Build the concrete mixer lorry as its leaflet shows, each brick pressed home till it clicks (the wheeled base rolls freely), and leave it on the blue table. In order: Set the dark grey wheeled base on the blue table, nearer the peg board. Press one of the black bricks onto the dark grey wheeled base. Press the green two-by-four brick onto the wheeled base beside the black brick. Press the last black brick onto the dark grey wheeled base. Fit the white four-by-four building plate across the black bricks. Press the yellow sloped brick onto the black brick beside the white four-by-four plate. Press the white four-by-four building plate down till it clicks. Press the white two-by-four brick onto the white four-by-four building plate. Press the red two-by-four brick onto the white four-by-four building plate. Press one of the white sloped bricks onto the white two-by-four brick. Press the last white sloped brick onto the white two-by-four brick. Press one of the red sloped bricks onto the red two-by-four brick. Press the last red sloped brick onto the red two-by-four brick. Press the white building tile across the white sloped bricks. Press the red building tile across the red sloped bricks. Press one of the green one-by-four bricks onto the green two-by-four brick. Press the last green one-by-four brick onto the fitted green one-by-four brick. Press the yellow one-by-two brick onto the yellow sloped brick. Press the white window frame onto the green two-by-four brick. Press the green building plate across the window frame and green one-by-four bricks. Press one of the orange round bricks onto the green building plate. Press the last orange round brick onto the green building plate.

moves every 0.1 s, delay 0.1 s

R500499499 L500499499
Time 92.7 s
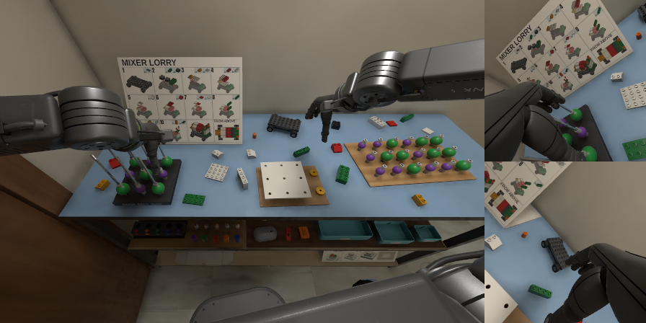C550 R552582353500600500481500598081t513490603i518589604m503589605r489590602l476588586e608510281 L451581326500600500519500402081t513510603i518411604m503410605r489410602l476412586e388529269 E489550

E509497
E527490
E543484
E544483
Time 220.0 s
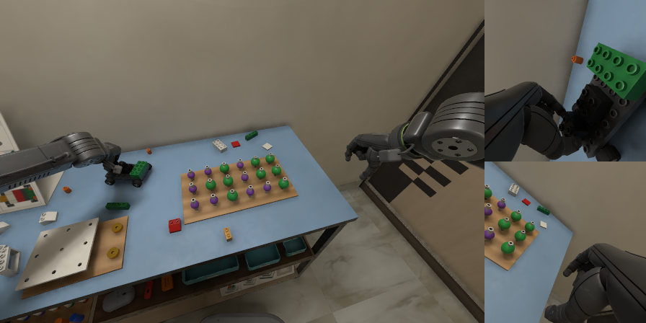C546 R569580327501600500482501598030t513510605i512569605m505536563r492534555l482533550e629545253 L389616361454589504491500400016t513480604i513442605m505462553r492465547l482465543e379552269 E500546

L500504499
hold
hold
hold
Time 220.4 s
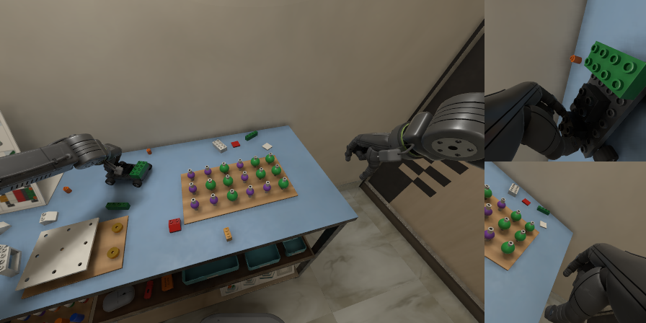C546 R569580327501600500482500598030t513510605i512569605m505536563r492534555l482533550e628545253 L389616361454589504491500400016t512480604i513442605m505462553r491464547l482465543e379553270 E500546

L500503499t504472490i504528489
L500504499t505466486i505532485
L500505499t505465485i506533484
L499505499
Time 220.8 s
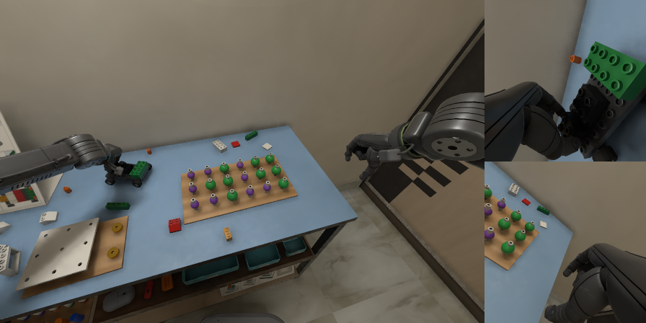C546 R569580327501600500482500598030t513510605i512569605m505536563r492534555l482533550e628545253 L389617361454589504492500400015t511480604i512442605m505462553r491464547l482465543e379553270 E500546

L499507499
L499508499
L499509499
L499509499
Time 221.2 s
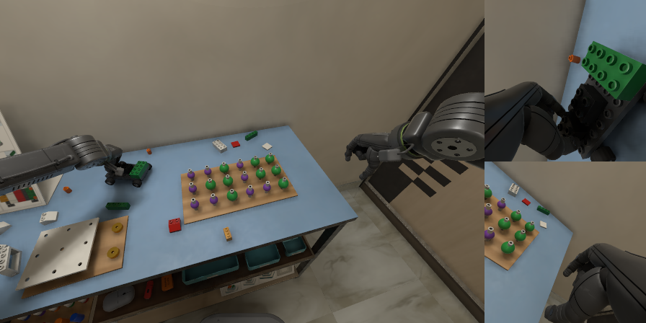C546 R569580327501600500482500598030t513510605i512569605m505536563r492534555l482533550e628545254 L389618361454589504492500400015t511479604i512442605m505462553r491464547l482465543e379553271 E500546

L499509499
hold
hold
hold
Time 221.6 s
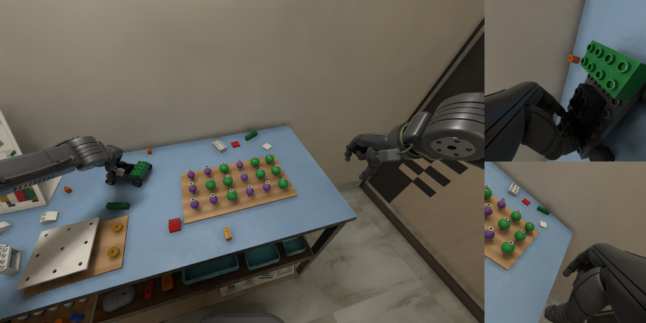C545 R569580327501600500482500598030t513510605i512569605m505536563r492534555l482533550e628545254 L389618361454589505492501400015t510479604i512442605m505462553r491464547l482465543e379553271 E500546

L497508499498501499500t505473491i505526490
Lt501491498i501509498
L496507499498501498500t500501500i500499500
L497506499498501499500t500501500i500499500
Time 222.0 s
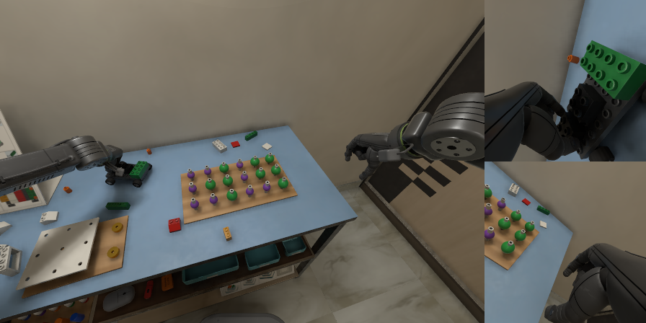C546 R569580327501600500482500598030t513510605i512569605m505536563r492534555l482533550e628545254 L389618361454589504491500400016t509480604i512441605m505462553r491464547l482465543e379553271 E500546

L497503499t501502500i500498500
L498501498t501502500i500497500
L499494499t501507500i500493500m500500502r500501501l500500501
L499485499t502510500i500489500m500501505
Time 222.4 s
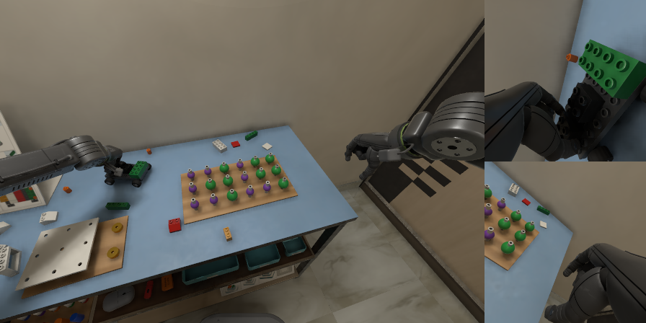C546 R569580327501600500482500598030t513510605i512569605m505536563r492534555l482533550e628545254 L388618361455589503491499400019t510482604i512440605m505462553r491464547l482465543e379553270 E500546

L499476499t502509500i501488500m500502506r500502505l501502504
L500471499t502503500i501495500m500501506r500501504l501503504
L500477498i500501501m500500505l501502505
Lr500499503
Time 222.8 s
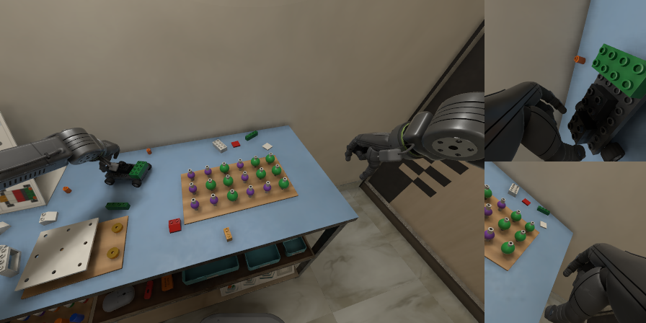C546 R569580327501600500482501598030t513510605i512569605m505536563r492534555l482533550e629545253 L388612360455589503490499400032t512491604i513429605m505464559r491466551l482467547e379552269 E500546

Li500503500r500499503
Lt500499501m500500501l500500501
Ll500500501
Lr500501501
hold
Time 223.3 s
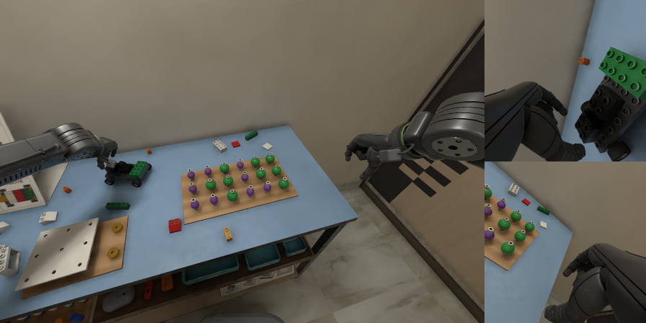C546 R569580327501600500482501598030t513510605i512569605m505536563r492534555l482533550e629545253 L388610360455589503490499400029t512489605i513433605m505464562r491465554l482468550e379551268 E500546

Lt500502500i500497501
Lt500509500i500490501
Lt500516500i500483500
Lt500519498i500482498r500500501
hold
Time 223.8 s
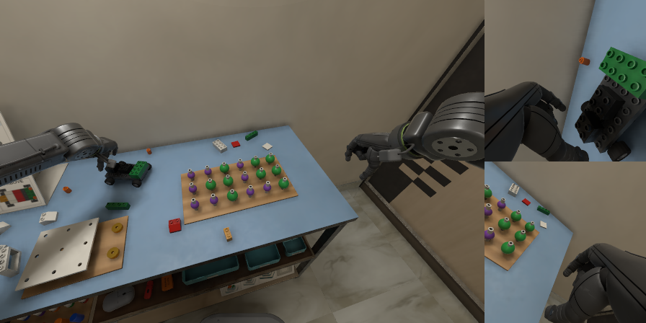C546 R569580327501600500482501598030t513510605i512569605m505536563r492534555l482533550e629545253 L388610360455589503490499400047t512500605i512419606m505464562r491466555l482467550e379551268 E500546

hold
hold
hold
hold
L486499482500500495500t500494502i500502501
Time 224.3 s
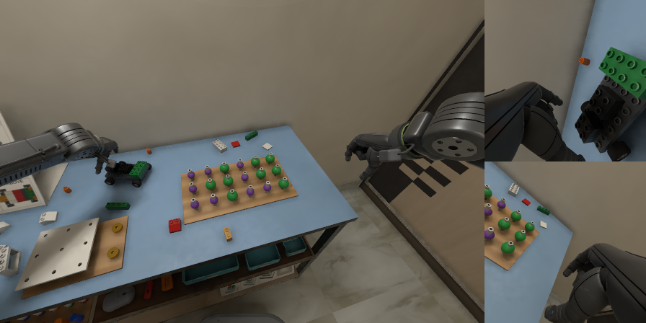C546 R569580327501600500482501598030t513510605i512569605m505536563r492534555l482533550e629545253 L388610360455589503490499400060t512510603i513411604m505464562r491466556l482467550e379551268 E500546

L472498465499499490500i500505501
L459498450499499486500
L454497444499498484500t500497500i500504501
L453498443499498484500t500495501i500506502
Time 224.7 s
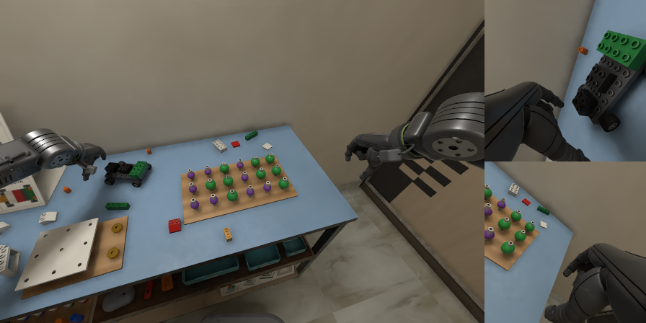C546 R569580327501600500482501598030t513510605i512569605m505536563r492534555l482533550e629545253 L381610351464593502491499400052t512505605i513416605m505464562r491466556l482467550e375552258 E500546

L453498443499498484500t501486501i501515502m500500498r500500498l500499499
L453498443499499484500t500498501i500504501m500500501r500500499l501500500e497509441
L453498442499499484500t500489501i500512501m500500499r500500498l500500499e500511447
L452499442499498483500t500508498i500491498m500500501r500500501l500500501e503513451
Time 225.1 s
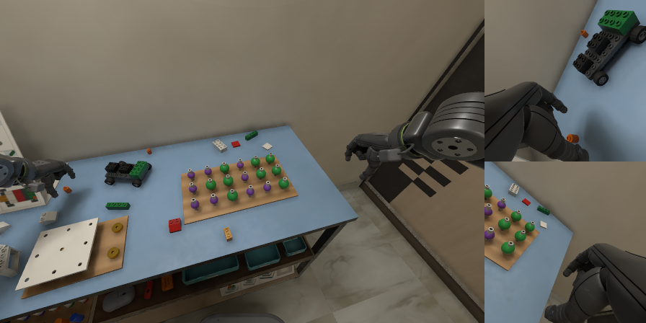C546 R569580327501600500482501598030t513510605i512569605m505536563r492534555l482533550e629545253 L366609333480598500493499400040t513497606i513425607m505464562r491466555l482467549e372554239 E500546

L453499442499498483500i500493498l500500501
L453499442499498483500t500509498i500490498
L453499442499499484500
L453499442499499484500
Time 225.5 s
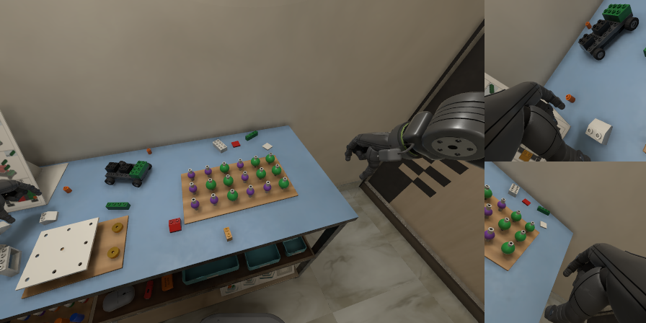C546 R569580327501600500482501598030t513510605i512569605m505536563r492534555l482533550e629545254 L352610315498600499494499400049t513503604i513419605m505464562r491466555l482467550e373558224 E500546

L454500443499499484500
L457507446500499485500
L461515452500499485500e500510505
L472524465499499487500
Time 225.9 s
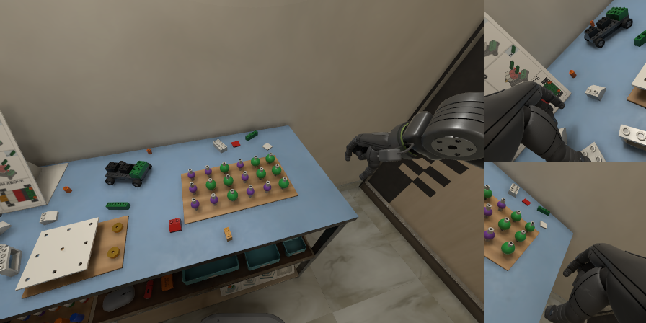C546 R569580327501600500482500598030t513510605i512569605m505536563r492534555l482533550e629545254 L338611298515599498495499400050t513503604i513418605m505464562r491466555l482467550e374560219 E500546

L483528478499499490500
L492522489499499494500
hold
hold
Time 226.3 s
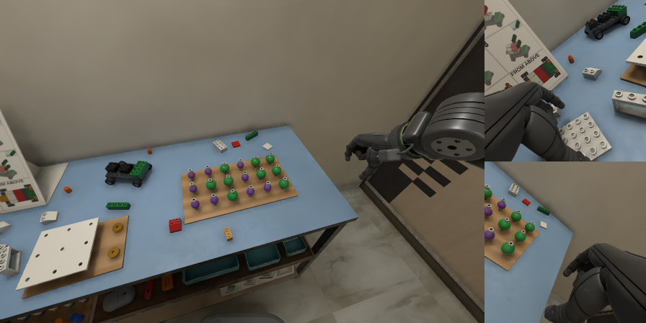C546 R569580327501600500482501598030t513510605i512569605m505536563r492534555l482533550e629545254 L333618291526596498496499400050t513503604i513418605m505464562r491466555l482467550e374562222 E500546

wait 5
L501499500
hold
hold
L503504498501500501500
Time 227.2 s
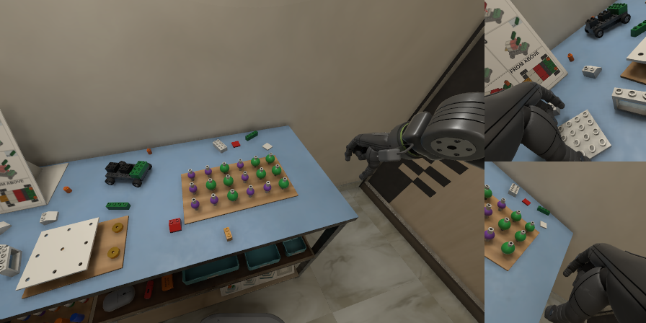C546 R569580327501600500482501598030t513510605i512569605m505536563r492534555l482533550e629545254 L333619291527596498496499400050t513503604i513418605m505464562r491466555l482467550e374563223 E500546

L505509498502499501500
L504516497
L503520498
L501518498
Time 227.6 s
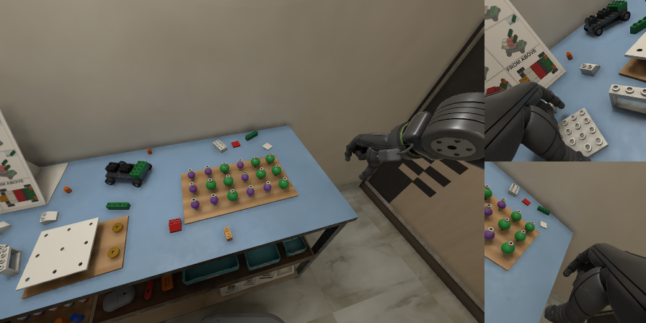C546 R569580327501600500482501598030t513510605i512569605m505536563r492534555l482533550e629545254 L334622291526597499497500400050t513503604i513418605m505464562r491466555l482467550e374563222 E500546

L501514499
L500508499
hold
hold
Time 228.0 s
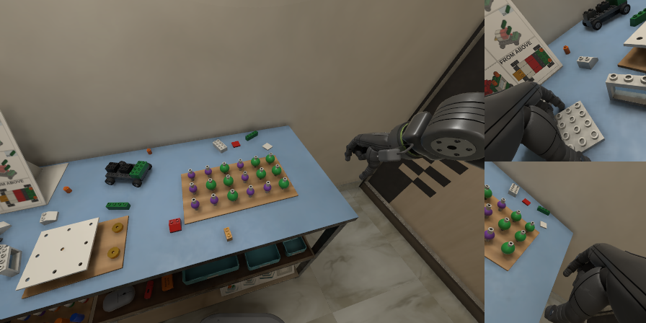C546 R569580327501600500482501598030t513510605i512569605m505536563r492534555l482533550e629545254 L334627291526597500497500400051t513504604i513418605m505464562r491466555l482467550e374565223 E500546

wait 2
L501502499t500496498i500505495
L501503499t500494494
L501504499i500505494
L501505499t500493495i500503494
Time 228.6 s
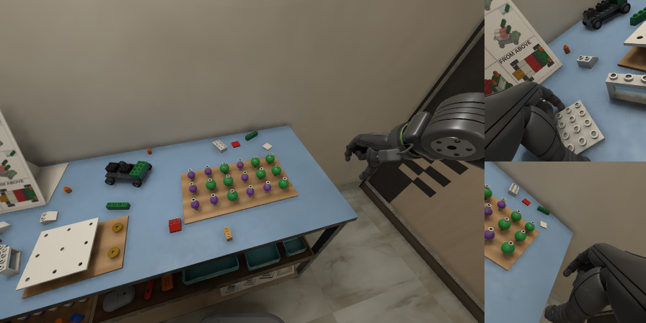C546 R569580327501600500482501598030t513510605i512569605m505536563r492534555l482533550e629545254 L333627291526597499497500400047t513503602i513423602m505464562r491466555l482467550e374564224 E500546

Lt499494493i500504494
Lt499495495
Lt499496500i500503502l500500499
L500500500t500495503i501506504m500500498r500500497l501500498
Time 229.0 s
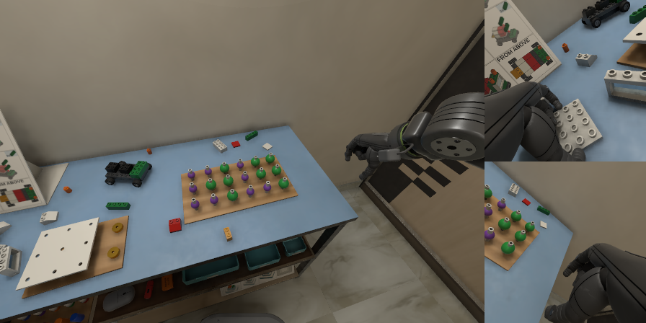C546 R569580327501600500482501598030t513510605i512569605m505536563r492534555l482533550e629545254 L334628291526597499497500400039t513496596i513425596m505464562r491466555l482467550e374565224 E500546

Lm500500497
Lt500493499i500508498l501500498
Lm500500497r500500498l500500498
Lm500500497r500500498l500500498
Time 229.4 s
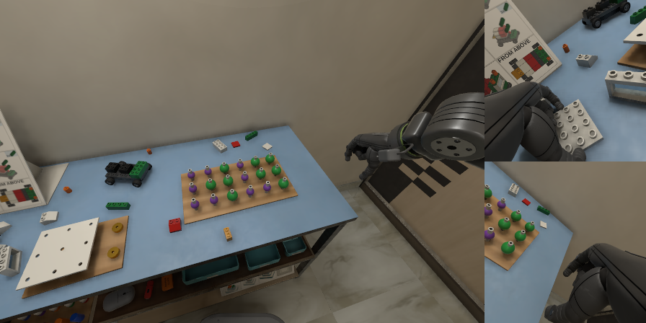C546 R569580327501600500482500598030t513510605i512569605m505536563r492534555l482533550e629545254 L333628291526597500497500400038t514496596i513427598m505464559r492466553l483467548e374565224 E500546

hold
Lm500500498r500500498l500499498
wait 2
L500497499
L500490499i501506500m500499499r500499499
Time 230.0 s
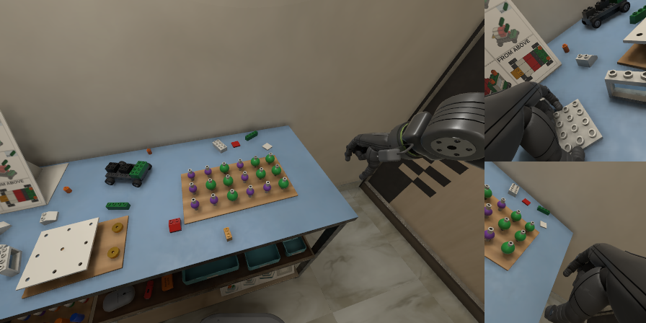C546 R569580327501600500482501598030t513510605i512569605m505536563r492534555l482533550e629545254 L333628291526597500497500400037t514495595i512427596m505464556r492466550l482466545e374565224 E500546

L501470499
L504451500500501500500
L515439503t500494499i500506499m500500499r500499499l500499499
L529440507
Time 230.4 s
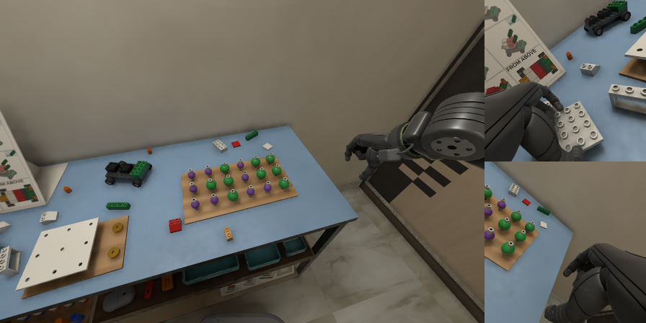C546 R569580327501600500482501598030t513510605i512569605m505536563r492534555l482533550e629545254 L334619291526597500497501400036t513494595i513428596m505463555r492465549l482466545e374563221 E500546

L546453513500501500500m500500498r500499498l500499498
L559468518
L568482521e506500480
L572491522500502499500
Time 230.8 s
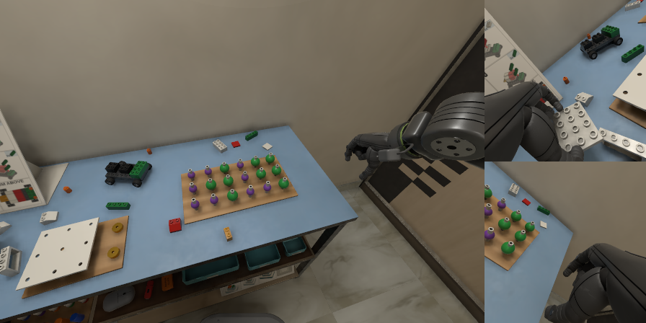C546 R569580327501600500482501598030t513510605i512569605m505536563r492534555l482533550e629545254 L345606295525597499496500400036t513494595i512428596m505463553r492464548l482465543e376561214 E500546

L573495524
L573498527
L570499533500501499500
L565499541
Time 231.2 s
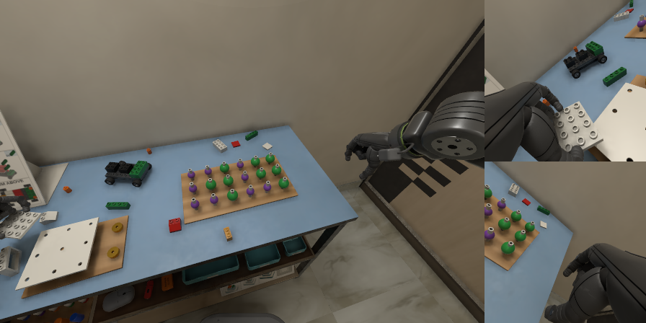C546 R569580327501600500482501598030t513510605i512569605m505536563r492534555l482533550e629545254 L369604303525597498495500400036t513494595i512428596m505463553r492464547l482465543e377560210 E500546

L557499550501501499500
L548499558501502499500
L538499565
L529499570
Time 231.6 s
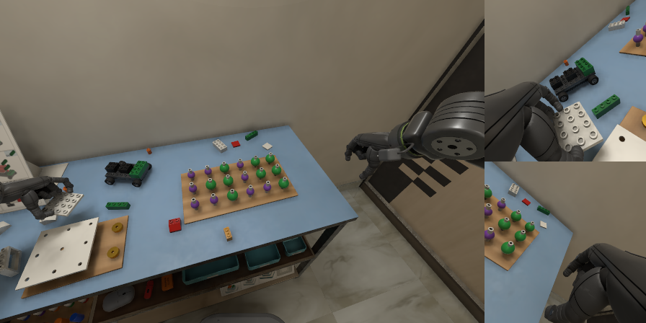C546 R569580327501600500482501598030t513510605i512569605m505536563r492534555l482533550e629545254 L384604316525597498494500400036t513494595i512428596m505463553r492464547l482465543e374556220 E500546

L522500573501501500500
L518501574
L516503574501501500500e510491576
Re500498499 L514507570e515492573
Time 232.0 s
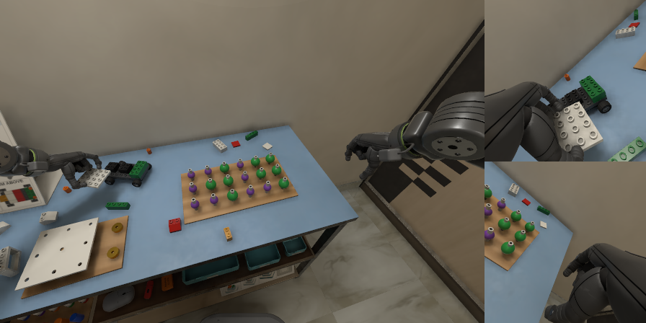C546 R569580327501600500482500598030t513510605i512569605m505536563r492534555l482533550e629545253 L393604341526597497492499400036t513494595i512428596m505463553r492464547l482465543e372553242 E500546

L511513556
L508518540501500501500
L504515522
hold
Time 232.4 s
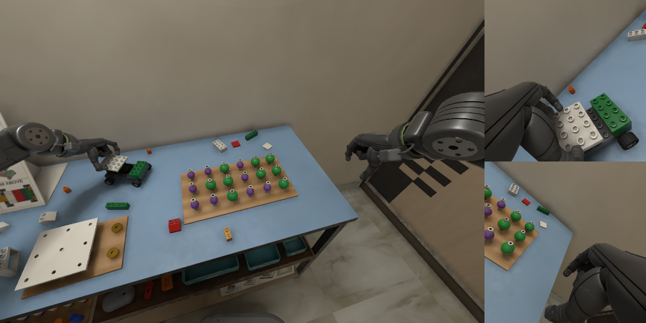C546 R569580327501600500483500598030t513510605i512569605m505536563r492534555l482533550e629545253 L396608358526596497491499400036t513494595i512428596m505463553r492464547l482465543e376551262 E500546

L501504504
hold
hold
hold
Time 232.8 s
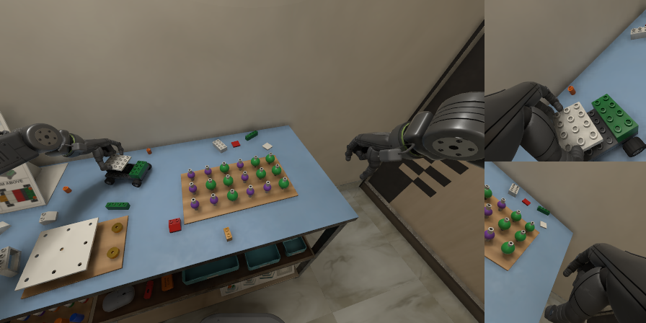C546 R569580327501600500482500598030t513510605i512569605m505536563r492534555l482533550e629545253 L396610360526597498491500400036t513494595i512428596m505463553r492464547l482465543e377552265 E500546

L499501499501500496500
L499502499501501492500
L498504499500501488500
L498505500500501487500
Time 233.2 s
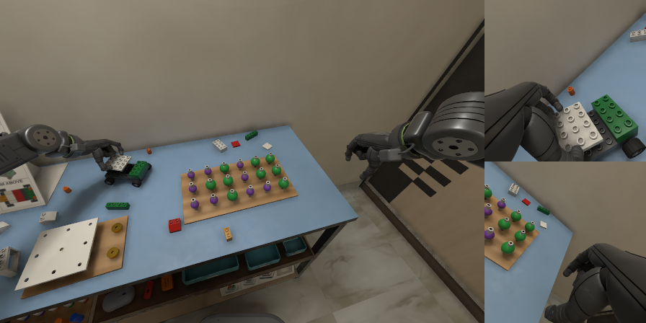C546 R569580327501600500482501598030t513510605i512569605m505536563r492534555l482533550e629544253 L396611360530595498491501400036t513494595i512428596m505463553r492464547l482465543e377552265 E500546

L498506499500501490500
L499506499
L500505499
L501505499
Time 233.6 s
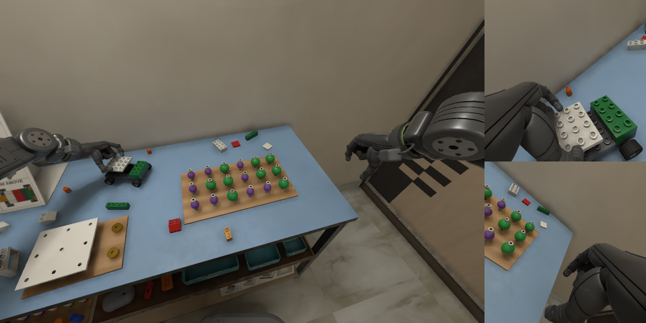C546 R569580327501600500482501598030t513510605i512569605m505536563r492534555l482533550e629544253 L396613360539592497490501401036t513494595i512428596m505463553r492464547l482465543e378555266 E500546

L501505499
L501506499
L500506499
L500507499
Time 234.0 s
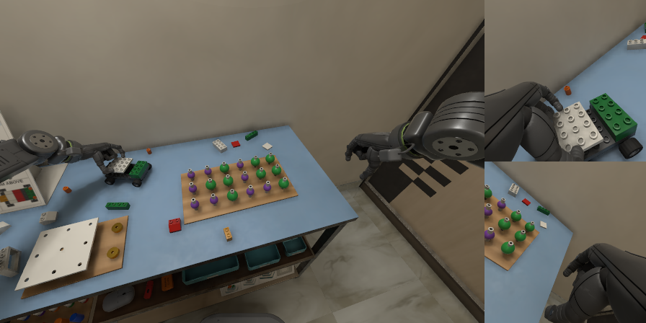C546 R569580327501600500482500598030t513510605i512569605m505536563r492534555l482533550e629545253 L396614360540592498490502401036t514494595i513428596m505463553r492464547l482465543e378556267 E500546

L500509499
L500510499
L499511499
L499512499
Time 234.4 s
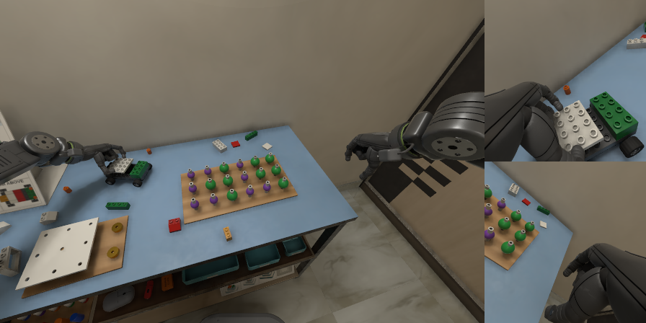C546 R569580327501600500482500598030t513510605i512569605m505536563r492534555l482533550e628545254 L396615361540592498490502401037t515494594i513427595m505463553r492464547l482465543e378556267 E500546

hold
hold
hold
hold
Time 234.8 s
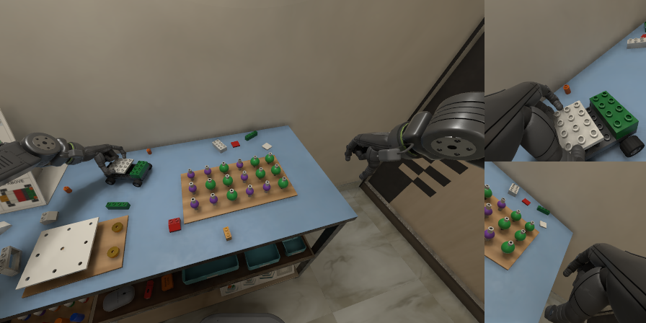C545 R569580327501600500482500598030t513510605i512569605m505536563r492534555l482533550e628545254 L395615361540592498490503401037t515494594i514427595m505463553r492464547l482465543e378557268 E500546

L499501501500500500500
hold
hold
L499502500
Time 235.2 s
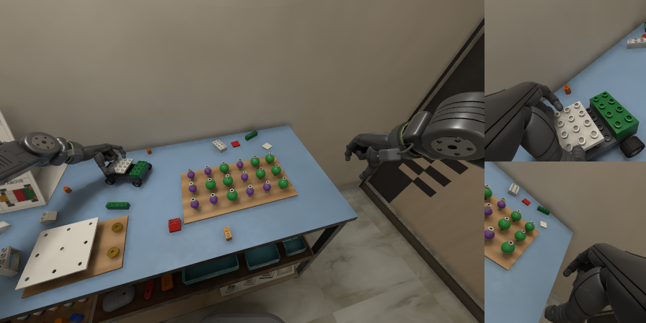C546 R569580327501600500482500598030t513510605i512569605m505536563r492534555l482533550e628544254 L396615361540592498490502401037t515495594i513428595m505463553r492464547l482465543e378556268 E500546

hold
L500499499
hold
hold
